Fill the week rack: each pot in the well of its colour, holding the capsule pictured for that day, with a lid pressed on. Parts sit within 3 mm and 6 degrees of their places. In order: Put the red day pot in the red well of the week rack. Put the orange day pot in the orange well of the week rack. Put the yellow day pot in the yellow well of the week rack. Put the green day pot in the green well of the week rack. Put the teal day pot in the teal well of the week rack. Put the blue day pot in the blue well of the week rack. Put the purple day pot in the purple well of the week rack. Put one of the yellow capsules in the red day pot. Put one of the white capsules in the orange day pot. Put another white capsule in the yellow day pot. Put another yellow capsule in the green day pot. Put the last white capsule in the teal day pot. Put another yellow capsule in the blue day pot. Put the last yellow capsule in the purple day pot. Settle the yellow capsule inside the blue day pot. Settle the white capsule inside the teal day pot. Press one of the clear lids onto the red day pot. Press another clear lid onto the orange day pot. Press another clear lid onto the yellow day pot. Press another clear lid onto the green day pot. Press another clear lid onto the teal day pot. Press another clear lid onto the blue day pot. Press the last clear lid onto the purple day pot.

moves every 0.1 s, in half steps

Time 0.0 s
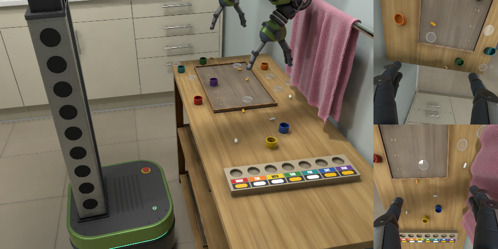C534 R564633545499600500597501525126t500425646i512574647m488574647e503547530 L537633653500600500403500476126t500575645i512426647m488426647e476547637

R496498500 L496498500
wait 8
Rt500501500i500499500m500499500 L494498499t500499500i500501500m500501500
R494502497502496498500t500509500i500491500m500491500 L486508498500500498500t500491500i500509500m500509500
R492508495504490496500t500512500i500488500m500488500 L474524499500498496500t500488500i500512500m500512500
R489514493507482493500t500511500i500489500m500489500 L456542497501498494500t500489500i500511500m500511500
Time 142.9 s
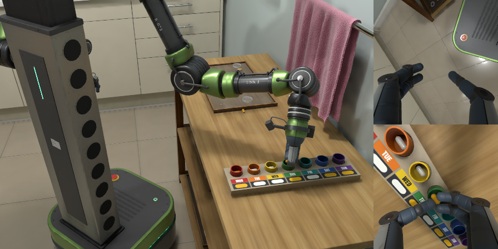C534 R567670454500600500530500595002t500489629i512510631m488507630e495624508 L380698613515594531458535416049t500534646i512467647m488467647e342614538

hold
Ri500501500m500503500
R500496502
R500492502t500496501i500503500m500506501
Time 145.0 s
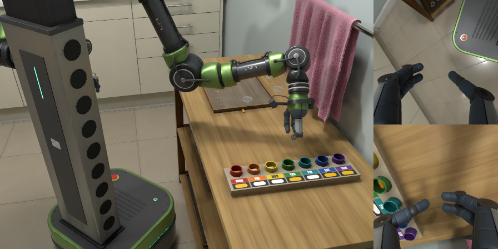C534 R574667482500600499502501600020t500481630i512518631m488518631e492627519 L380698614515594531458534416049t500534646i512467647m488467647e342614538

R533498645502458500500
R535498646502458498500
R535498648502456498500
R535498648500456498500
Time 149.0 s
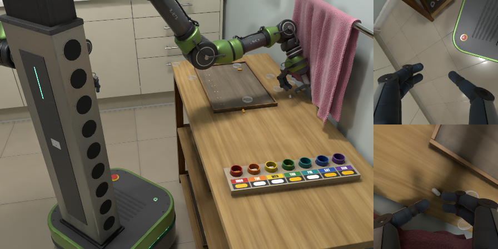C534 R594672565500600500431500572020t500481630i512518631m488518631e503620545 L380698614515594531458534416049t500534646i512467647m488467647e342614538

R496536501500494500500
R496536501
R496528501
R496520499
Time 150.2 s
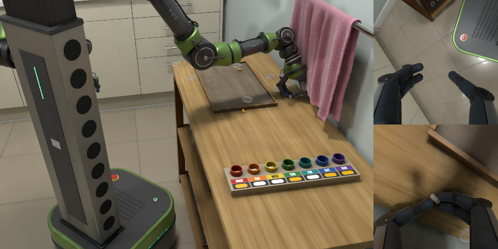C534 R594679566500600500429500570007t500487629i512511631m488512631e502620544 L380698614515594531458534416049t500534646i512467647m488467647e342614538

Rt500504501i500495500m500495500
Rt500504501i500495500m500495500
Rt500499501i500500501m500495500
Ri500501500m500495500
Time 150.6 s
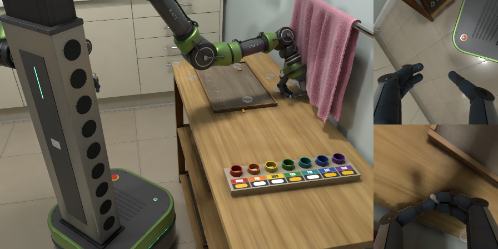C534 R594679566500600500429500570001t500490630i512509631m488507631e502620544 L380698614515594531458534416049t500534646i512467647m488467647e342614538

R498500500t500502499i500498498m500500499
R498498498m500501499
R498492498i500497499
R496486499
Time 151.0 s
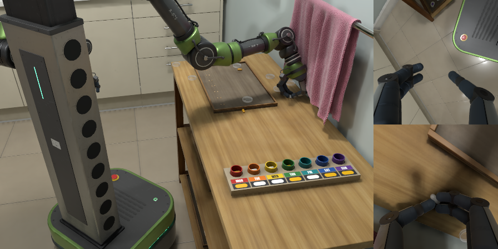C534 R594679566500600500429500570000t500490629i512509631m488506630e502621544 L380698614515594531458534416049t500534646i512467647m488467647e342614538

R496476497
R493468493
R487460480500504500500
R478458460500510500500
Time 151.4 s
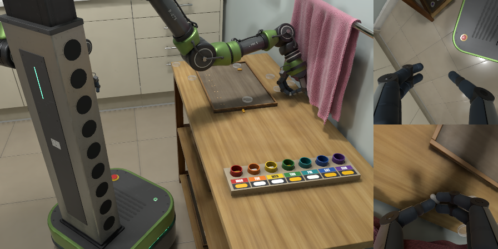C534 R593676565500600500429500570000t500490629i512509631m488506630e501621544 L380698614515594531458534416049t500534646i512467647m488467647e342614538

R466456436500518500500
R456460412500524500500
R452464387500532500500
R455472367500538502500
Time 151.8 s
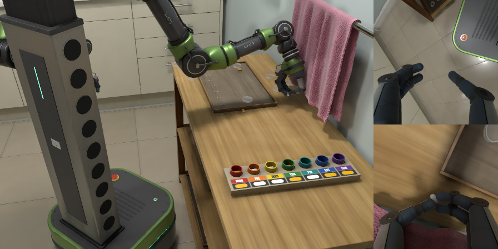C534 R587669551501600500439500579000t500490629i512509631m488506630e496625539 L380698614515594531458534416049t500534646i512467647m488467647e342614538

R463478354500542502500
R470484347498546502500
R477488342498546500500
R481490341498548500500
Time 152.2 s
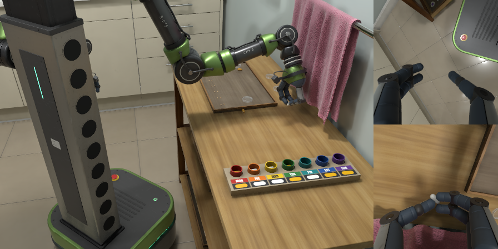C534 R583667531500600500456500590000t500490629i512509631m488506630e492627532 L380698614515594531458534416049t500534646i512467647m488467647e342614538

R484492339498548500500
R488492340500550500500
R488492340500548500500
R490494338498548500500
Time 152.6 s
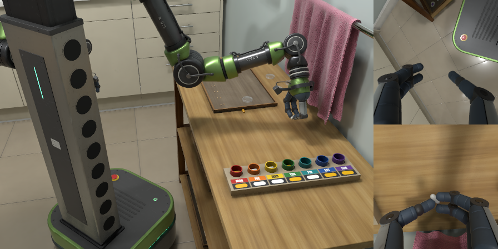C534 R581666504500600501484500599000t500491629i512509631m488506630e493627525 L380698614515594531458534416049t500534646i512467647m488467647e342614538

R490496338498548502500
R490498336498548502500
R492496337498546500500
R492496341498544500500
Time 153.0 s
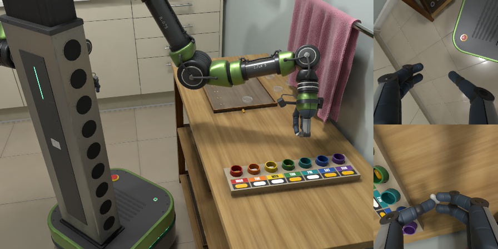C534 R580666479500600500508500600000t500491629i512509631m488506630e498624517 L380698614515594531458535416049t500534646i512467647m488467647e342614538

R494494353498540500500
R495494371498536500500
R496494398498528500500
R496496426498520500500
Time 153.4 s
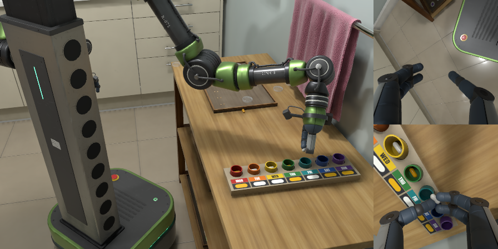C534 R580665461500600500525500597000t500491629i512509631m488506630e504620508 L380698613515594531458535416049t500534646i512467647m488467647e342614538

R495498455
R496498477500506500500
R497498491
hold
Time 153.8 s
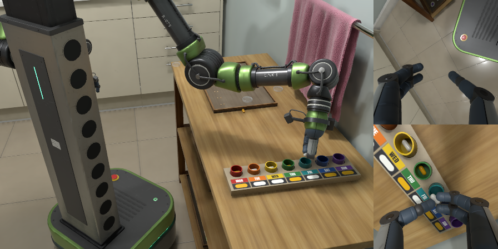C534 R579665455500600500530500595000t500491629i512509631m488506630e506618505 L380698614515594531458535416049t500534646i512467647m488467647e342614538

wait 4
R500498502
hold
hold
R499510504
R501520506
R501524506
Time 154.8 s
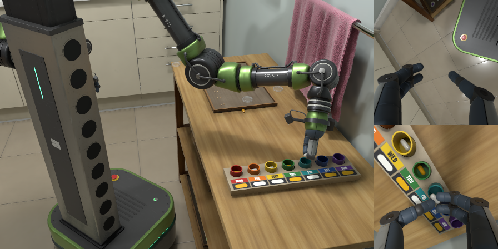C534 R580666456499600500530500595000t500491629i512509631m488506630e506618506 L380698614515594531458535416049t500534646i512467647m488467647e342614538

R499522506
R499516504
R498510502
hold
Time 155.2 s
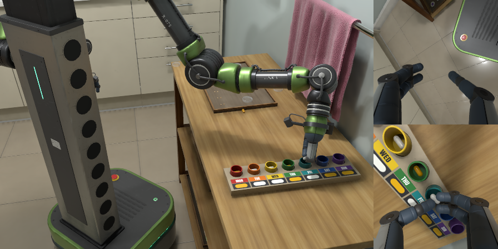C534 R580670456499600500530500595000t500491629i512509631m488506630e506618506 L380698614515594531458535416049t500534646i512467647m488467647e342614538

Ri500498499
Rt500501500i500499500
Rt500499500i500501500m500501500
Rt500497500i500502500m500503500
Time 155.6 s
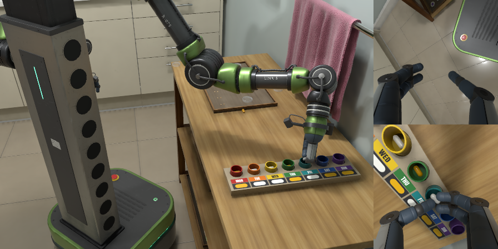C534 R580670456500600500530500595001t500490629i512509632m488506630e506618506 L380698613515594531458535416049t500534646i512467647m488467647e342614538

Rt500496500i500503500m500504500
Rm500503500
Rt500499500i500502499m500503500
Rm500502501
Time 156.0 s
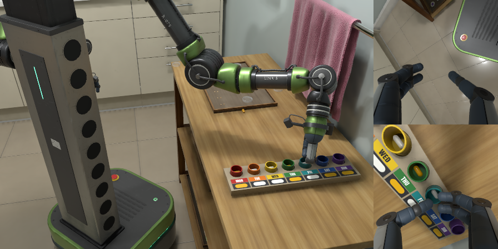C534 R580670456500600500530500595007t500487629i512512631m488510630e506618506 L380698614515594531458535416049t500534646i512467647m488467647e342614538

Ri500500499
R498496500
R498492502t500496500i500504500m500505500
R498484502t500494500i500506500m500507500
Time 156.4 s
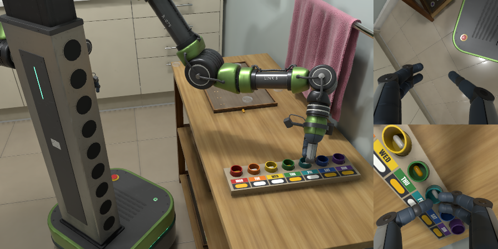C534 R580670456500600500530500595008t500487629i512512631m488511631e506618506 L380698614515594531458535416049t500534646i512467647m488467647e342614538

R500480502i500505500
R500482502
hold
hold
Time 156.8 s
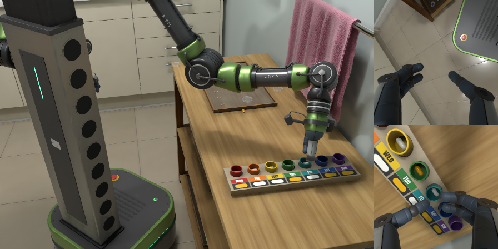C534 R580667456500600500530500595020t500481629i512518631m488518631e506618506 L380698614515594531458535416049t500534646i512467647m488467647e342614538

hold
hold
R496498513500496500500
R493498529500490500500
R487498555500480500500
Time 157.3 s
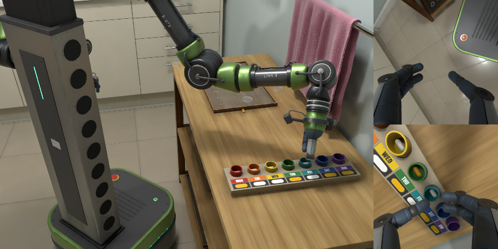C534 R580667459500600500528500596020t500481629i512518631m488518631e505619507 L380698613515594531458535416049t500534646i512467647m488467647e342614538

R483498576500472500500
R479498602500462500500
R476498620500454500500
R475498630500450500500
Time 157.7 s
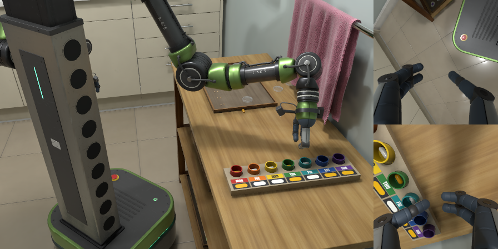C534 R577667473500600499508501600020t500481629i512518631m488518631e498624513 L380698614515594531458535416049t500534646i512467647m488467647e342614538

R472498631500448500500
R473498629500446500500
R473500627502446500500
R475500626502446500500
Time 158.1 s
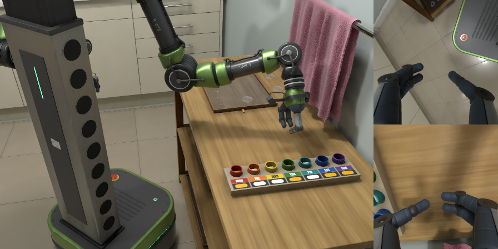C534 R574667491500600499484501599020t500481629i512518631m488518631e488629521 L380698614515594531458534416049t500534646i512467647m488467647e342614538

R475498626502446500500
R475498626502446500500
R476498622500448498500
R474498619500448500500
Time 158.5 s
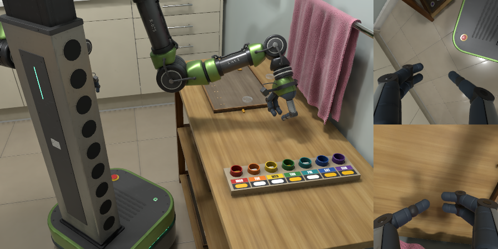C534 R570667512500600499454501589020t500481629i512518631m488518631e479631526 L380698614515594531458534416049t500534646i512467647m488467647e341614538

R477498618502448500500
R477498618502446500500
R477500616502446500500
R477500616502446498500
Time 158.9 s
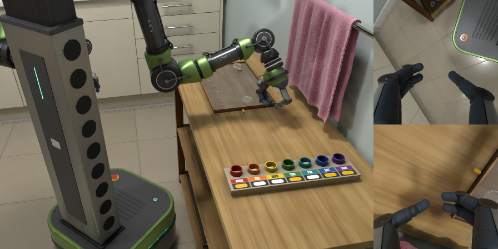C534 R567667528500600499434501575020t500481629i512518631m488518631e473632528 L380698614515594531458534416049t500534646i512467647m488467647e341614538

R477500614502446500500
R478498612502446500500
R478498612502448500500
R477500614502448500500
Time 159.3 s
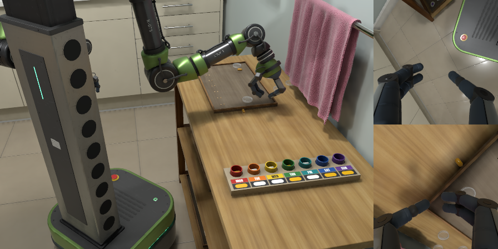C534 R564667547500600499414500551020t500481629i512518631m488518631e470633529 L380698614515594531458534416049t500534646i512467647m488467647e341614538

R475500614502448500500
R477500616500446500500
R477500616500446500500
R477500616502446500500
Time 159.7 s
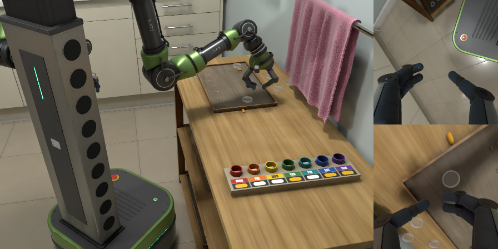C534 R561667562500600499404500528020t500481629i512518631m488518631e469633531 L380698614515594531458534416049t500534646i512467647m488467647e341614538

R477500616502446500500
R477498618502446500500
R476498620502446498500
R478498622502446500500
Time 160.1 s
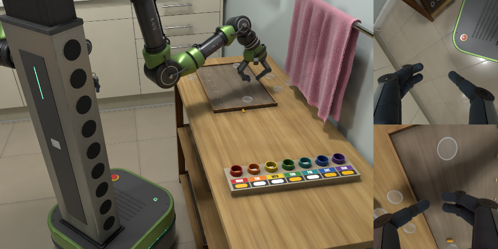C534 R557667583500600499400500496020t500481629i512518631m488518631e471632534 L380698614515594531458534416049t500534646i512467647m488467647e341614538

R478500624502448500500
R477500626502448500500
R475502628502448500500
R475506630502446500500
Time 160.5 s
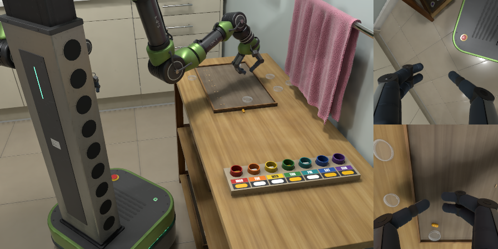C534 R554667602500600499405500469020t500481629i512518631m488518631e474631540 L380698614515594531458534416049t500534646i512467647m488467647e341614538

R473508629502446500500
R476510624502450500500
R476510610502458500500
R482510588502466500500
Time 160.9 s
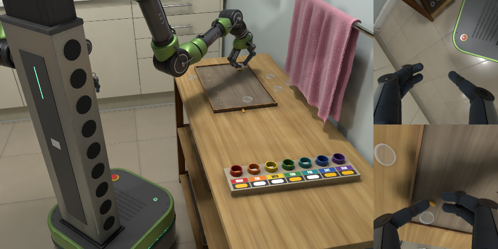C534 R550669620500600499416500446020t500481629i512518631m488518631e478629547 L380698614515594531458534416049t500534646i512467647m488467647e341614538

R487508565502476498500
R492504539502484498500
hold
hold
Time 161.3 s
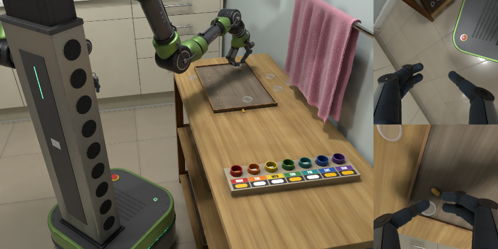C534 R549670627501600500421500439020t500481629i512518631m488518631e480627551 L380698614515594531458534416049t500534646i512467647m488467647e342614538

hold
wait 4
R499500496
hold
hold
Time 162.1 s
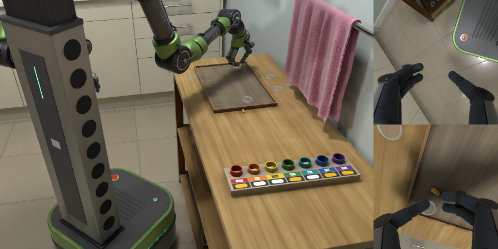C534 R549670627501600500421501439020t500481629i512518631m488518631e479628551 L380698614515594531458534416049t500534646i512467647m488467647e342614538

hold
hold
R500512498
R500526498
R498536498
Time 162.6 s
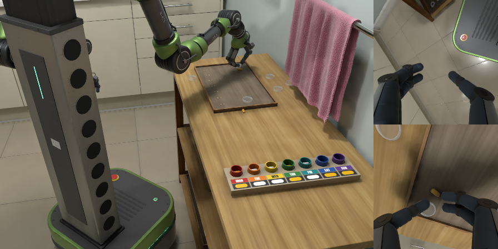C534 R549671627501600500421501439020t500481629i512518631m488518631e479628551 L380698614515594531458534416049t500534646i512467647m488467647e342614538

R498538498
R498530498
R498522498
hold
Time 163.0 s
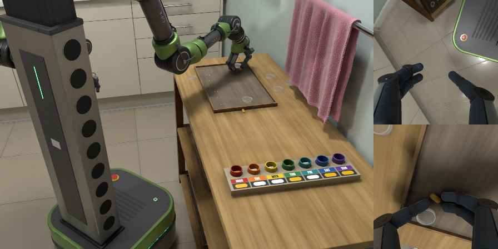C534 R549677627500600500421500439020t500481629i512518631m488518631e479628550 L380698614515594531458534416049t500534646i512467647m488467647e342614538

hold
R498504498
Rt500504501i500496500m500496500
Ri500495500m500495500
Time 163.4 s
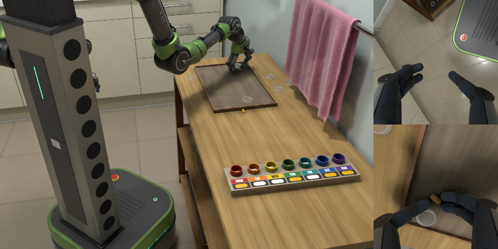C534 R549677627501600501421501439018t500482629i512517631m488518631e479628550 L380698614515594531458534416049t500534646i512467647m488467647e342614538

Rt500504501i500495500m500495500
Rt500505500i500495500m500495500
Rt500505500i500495500m500495500
Rt500504500i500495500m500495500
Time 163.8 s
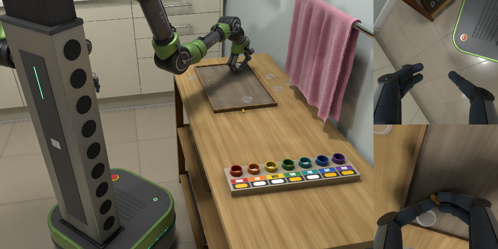C534 R549677627501600501421501439005t500489629i512510631m488511631e479628550 L380698614515594531458534416049t500534646i512467647m488467647e342614538

Rt500504501i500495500m500495500
Rt500499501i500500499m500495500
Rt500499500i500499499m500500499
R496502497t500501499i500498498m500500499
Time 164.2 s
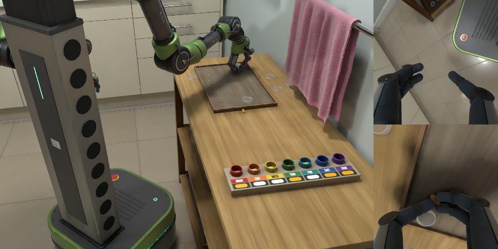C534 R549678627501600501421501439002t500489629i512510631m488507630e479628550 L380698614515594531458534416049t500534646i512467647m488467647e342614538

R498498498
R498492498
R498486498i500498500
R498476498500502500500
